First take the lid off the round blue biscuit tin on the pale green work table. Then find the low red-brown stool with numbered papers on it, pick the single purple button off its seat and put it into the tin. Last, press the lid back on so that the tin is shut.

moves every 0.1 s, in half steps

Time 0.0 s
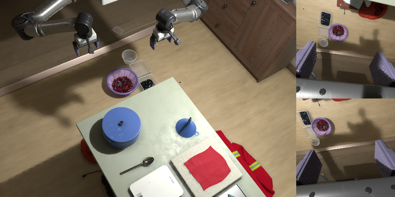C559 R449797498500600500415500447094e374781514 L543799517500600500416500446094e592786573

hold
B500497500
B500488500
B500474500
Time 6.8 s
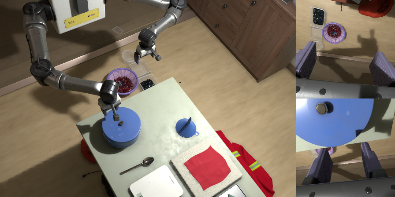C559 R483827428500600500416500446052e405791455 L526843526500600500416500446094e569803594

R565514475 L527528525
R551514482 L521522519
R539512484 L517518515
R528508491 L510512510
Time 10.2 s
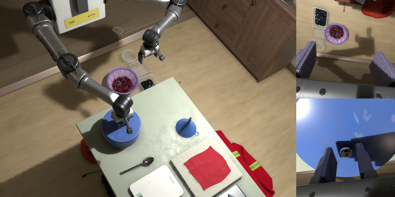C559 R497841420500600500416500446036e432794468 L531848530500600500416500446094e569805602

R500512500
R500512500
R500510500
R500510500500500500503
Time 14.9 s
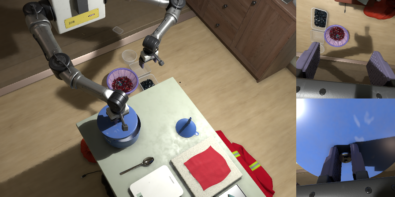C559 R491828417500600500416500446020e424789464 L532864532500600500416500446083e569810605

R447476484 L505568514500500500497
R443480483 L509568514
R441482483 L509570512500500500496
R441484481 L506570510
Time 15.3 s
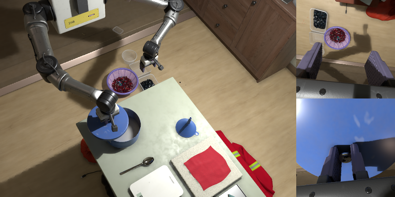C559 R479824414500600500416500446020e412788458 L534879535500600501416500446076e567815607

R441488479 L504570510500500500497
R443488477 L504570510e494520502
R445490478 L505570512498500500496
R443490479 L504568510
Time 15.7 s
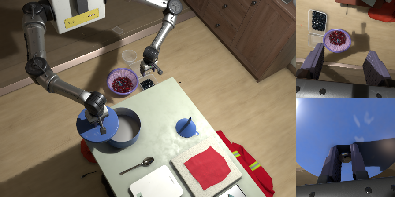C559 R467822409500600500416500446020e401787454 L535893537499600500416499446069e566820608

R441492481 L502570508500500500497
R441492481 L502570508
R443492481 L504570510500500498496
R443492483 L506570510
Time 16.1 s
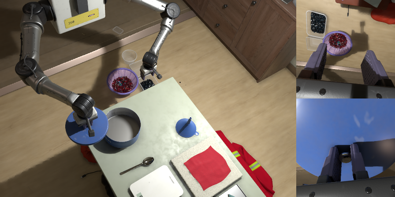C559 R455820405500600500416500446020e391787452 L535908539500600500416500446062e564826607

R443494485 L506570510500500500497
R439496485 L506570508e490526490
R437496487 L506570508500500500496
R437494485 L508570508
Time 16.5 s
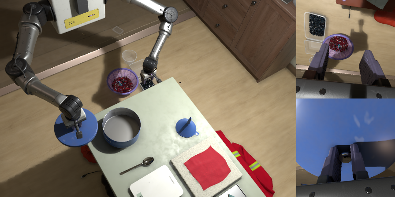C559 R443819403500600500416500446020e380787451 L537922541500600501416500446055e561832606

R439494485 L508570510500500500497
R439496487 L506570508
R440498491 L506570508498500500497
R440498491 L504570508
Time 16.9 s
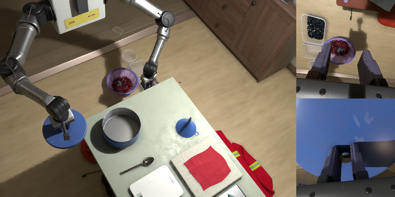C559 R430819400500600500416500446020e370787452 L538937542499600500416500446049e557839604

R440498491 L504568508500500500497e479530483
R446498490 L504560506
R454498492 L504550504
R466498494 L504540504
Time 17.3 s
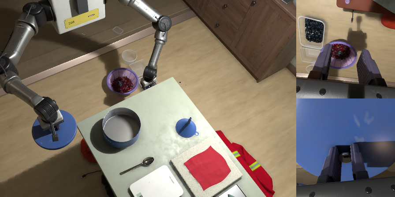C559 R420819398500600500416500446020e362788453 L539949544499600500416500446046e553845600

R474500497 L504530504
R482500497 L504520502
R488498497 L502512500500500498503
L500506500
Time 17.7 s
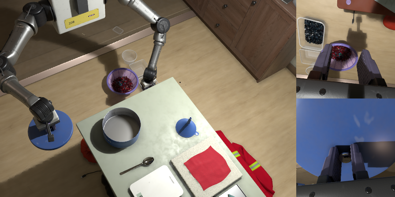C559 R416819398500600500416500446020e359788453 L539953544500600500416500446046e551848599

hold
hold
L502500500500500500503
R500500500 L502500500500500500496
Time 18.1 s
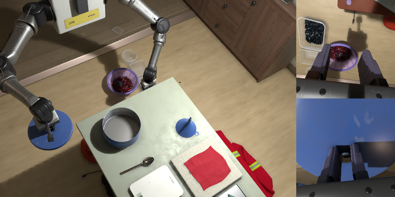C559 R416818398500600500416500446020e359788453 L540953544500600500416500446049e551848599

hold
hold
R500502500 L500502500500500500505
R500510500e500512500 L500510500500500500514e502508498
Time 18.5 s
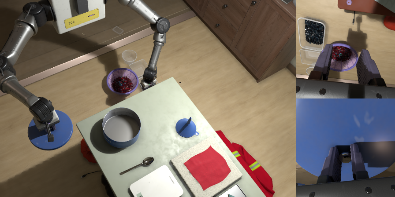C559 R416819398500600500416500446020e358788453 L540953544500600500416500446044e551848599

R500524500e500526500 L500524498e502522498
R500536500e500540500 L498538498e502536500
R500546500e498546500 L498548500500500500494e500546500
R500556500e498550500 L498556502e496552498
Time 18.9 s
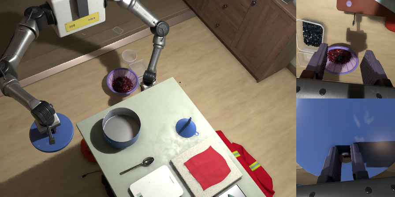C559 R416827398500600500416500446020e358795453 L539962544500600500416500446059e551855599

R500554500e498550500 L500554500e496550498
R500548500e498548500 L500548500e498546500
R500542500e498544500 L502544498e500544500
R500542500e498544500 L502544500e500544502
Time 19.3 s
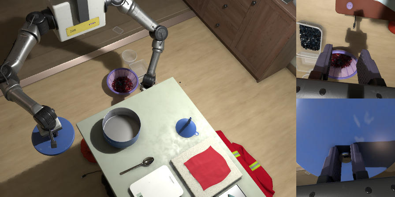C559 R416838398500600500416500446020e358805453 L540972544500600500416500446045e550865598

R500542500e498544500 L500544500e500544500
R500544500e500544500 L498544500e500544500
R500544500e500544500 L500542500e500542500
R500540498e500542500 L500542500e500542500
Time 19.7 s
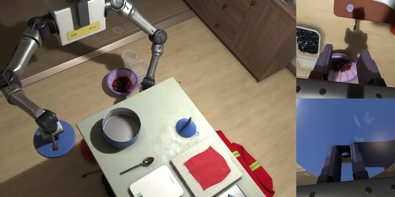C559 R416847398500600500416500446020e358814453 L539981544500600500416500446045e550874598

R500540498e498542500 L500542500e500542500
R500542500e498542500 L500542498e500542500
R500542500e498542500 L500542498e500542500
R500540500e498542500 L500542500e502542500
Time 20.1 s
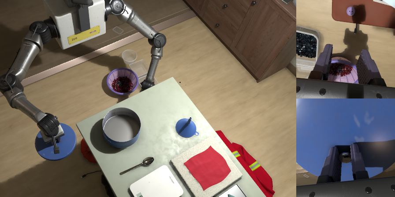C559 R416855398500600500416500446020e358823453 L539990544500600500416500446045e550883598

R500534500e500540500 L500536500e504540504
R500524500e500534500 L500526500e508532506
R500512500
hold
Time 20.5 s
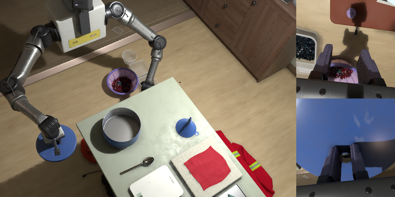C559 R416860398500600500416500446020e358829453 L539994544500600500416500446045e551889599

hold
hold
hold
L504504496500500500503
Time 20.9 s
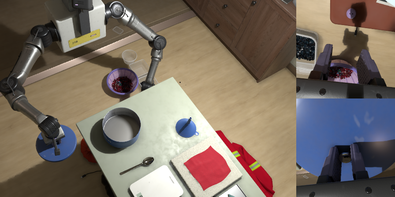C559 R416860398500600500416500446020e358829453 L539994544500600500416500446045e551889599

L507504488500500500497
L513508477
L515512471498500500496
L515516469500500500506
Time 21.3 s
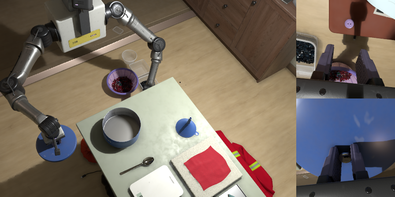C559 R416860398500600500416500446020e358829453 L542996540500600500416500446041e549890596

L517520473500500500500
L515524475
L513528479500500500496
L509532484
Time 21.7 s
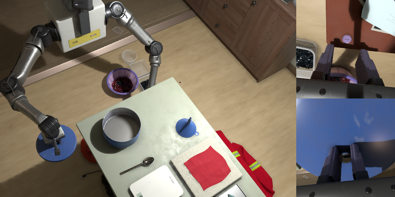C559 R416860398500600500416500446020e358829453 L545999535500600500416500446041e545893590

L507534488
L506528492
L504520496
hold
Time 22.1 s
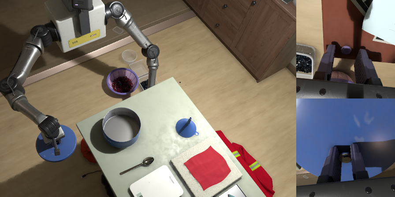C559 R416860398500600500416500446020e358829453 L546999534500600500416500446037e540897585

hold
L502500500
hold
L500502498498500500494
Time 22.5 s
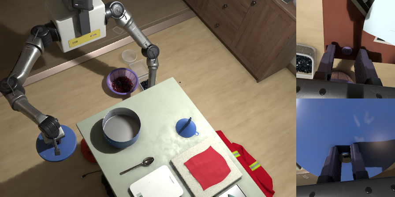C559 R416860398500600500416500446020e358829453 L546999534500600500416500446037e540898585

L500504498
L502508496
L502510496500500500504
L502508496
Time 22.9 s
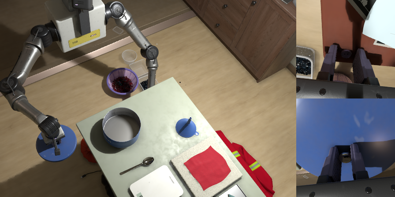C559 R416860398500600500416500446020e358829453 L547999533500600499416499446031e538899584

L500508498
L500506500
L500506502
L500504500
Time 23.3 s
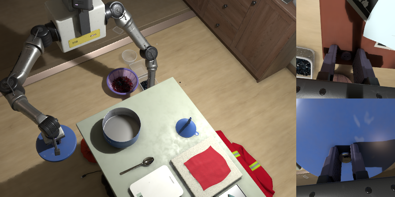C559 R416860398500600500416500446020e358829453 L547999533500600499416500446031e537900583

L500504498
L500504498
L500500500
hold
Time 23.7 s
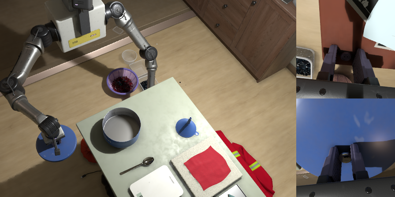C559 R416860398500600500416500446020e358829453 L547999533500600500416500446031e536900583

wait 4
L502500500
L502498500
hold
hold
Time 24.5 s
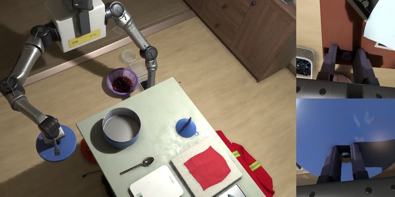C559 R416860398500600500416500446020e358829453 L547999533500600499416500446031e537900583

hold
hold
L496500500500500500496
L494500500
hold
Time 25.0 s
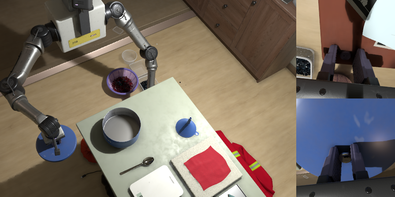C559 R416860398500600500416500446020e358829453 L546999533500600499416500446031e537900584

hold
hold
L500500500500500500496
hold
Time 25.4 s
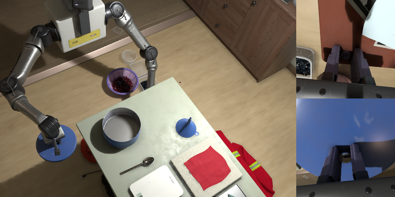C559 R416860398500600500416500446020e358829453 L546999533500600499416500446023e537900584

L500500500500500500496
hold
L500500500500500500496
hold
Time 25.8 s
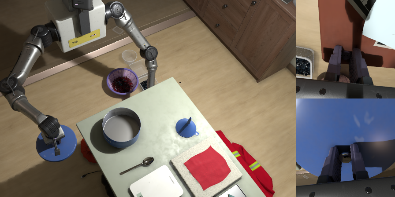C559 R416860398500600500416500446020e358829453 L546999533500600499416500446017e537900584

L500500500500500500496
hold
L500500500500500500505
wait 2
L500498498
L500494498
L500488500
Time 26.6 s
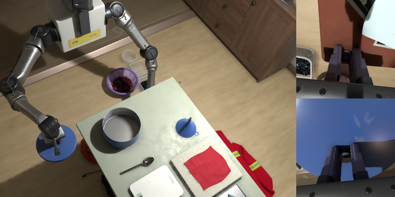C559 R416860398500600500416500446020e358829453 L546999533500600499416500446017e537899584

L500484500
L500480500
L500478500
L500478500
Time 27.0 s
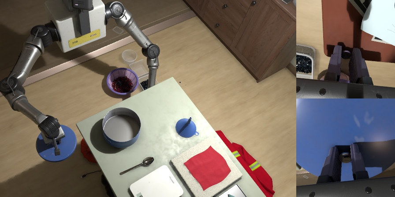C559 R416860398500600500416500446020e358829453 L546999533500600499416500446017e541897586

L500482500
L500488500
hold
hold
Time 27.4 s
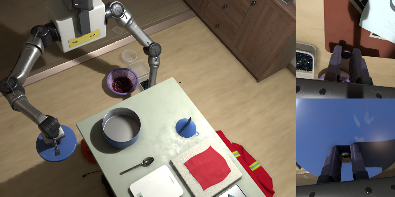C559 R416860398500600500416500446020e358829453 L546999533500600499416500446017e543895588

hold
R500496500 L500498500
R500488500e500488500 L500490500e500488496
R500474500e500474500 L500476500e500474496
R500462498e500462500 L500462498e498462496
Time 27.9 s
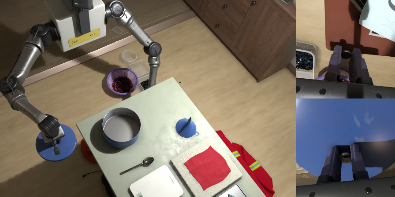C559 R416857398500600500416500446020e358827453 L546999533500600500416500446017e543893587

R500452498e500454500 L500452498e500454500
R500442500e502448500 L500444498e506448504
R500444500e502450500 L500444500e508450506
R500450500e502454500 L502450502e504454504
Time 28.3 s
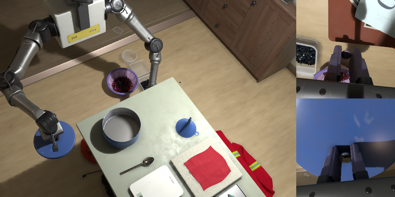C559 R416847398500600500416500446020e359817453 L546989533500600499416500446017e544883588

R500454500e500454500 L500456500e500456500
R500456500e500456500 L498458500e498458498
R500456500e500456500 L498456498e498456498
R500456500e500454500 L500456500e498454498
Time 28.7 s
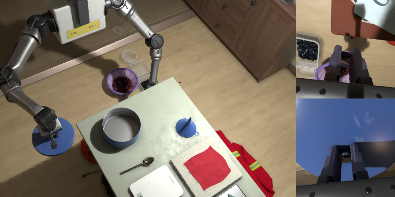C559 R416837398500600500416500446020e359808453 L546980533500600499416500446017e544873588

R500452500e500452500 L502454500e500454498
R500454500e500454500 L500456500e500456498
R500454500e500456500 L500454500e500456500
R500456500e500454500 L500456498e498456500
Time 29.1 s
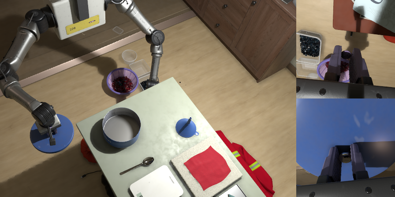C559 R416828398500600500416500446020e359798453 L546971533500600499416500446017e544864588

R500454500e500454500 L500454500e500456500
R500456500e500456500 L500458500e498458498
R500464500e500460500 L500466500e492462494
R500478500e498472500 L500478500e492474492
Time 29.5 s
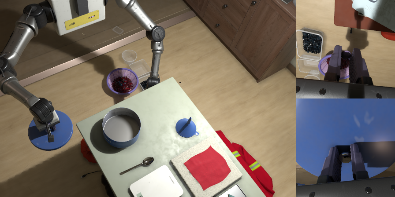C559 R416819398500600500416500446020e358789453 L546962533500600499416500446017e543855588

hold
hold
hold
hold
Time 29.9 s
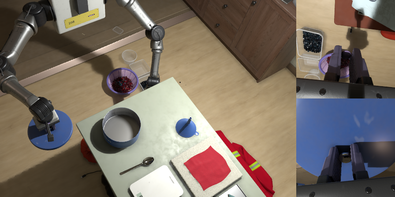C559 R416819398500600500416500446020e358788453 L546961533500600500416500446017e543854587

hold
L500496498
L498490500
L498482502
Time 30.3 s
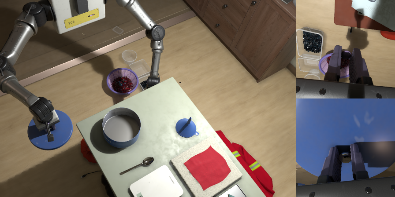C559 R416818398500600500416500446020e358788453 L546960533500600499416500446017e543853588

L500476504
L500468504
L498458502
L498446500
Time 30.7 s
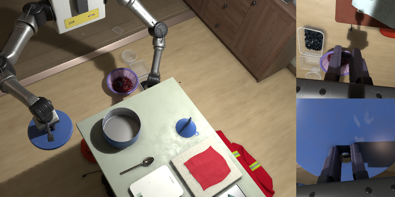C559 R416818398500600500416500446020e358788453 L545954534500600499416500446017e548849591

L498438502
L496430502
L494424500
L492416498e533454519
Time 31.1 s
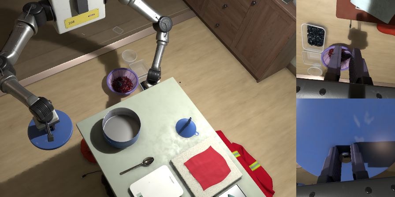C559 R416818398500600500416500446020e358788453 L545940534500600499416500446017e554842597

L492410496
L494406496
L494406496502500502500
L494404496
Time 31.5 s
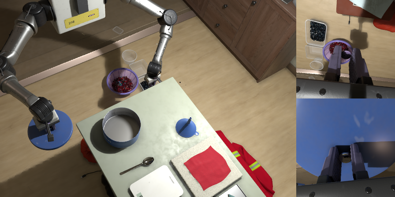C559 R416818398500600500416500446020e358788453 L543921534500600499416500446017e560832602

L496404492
L494404492e521454511
L494404492
L492404494
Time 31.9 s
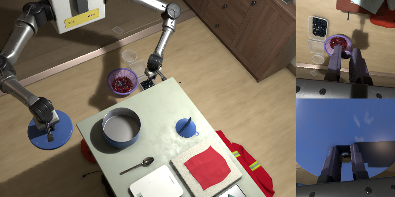C559 R416818398500600500416500446020e358788453 L542901532500600500416500446017e565823604

L490404492
L488404493500502500500
L488404491498506500500
L487404489496508500500
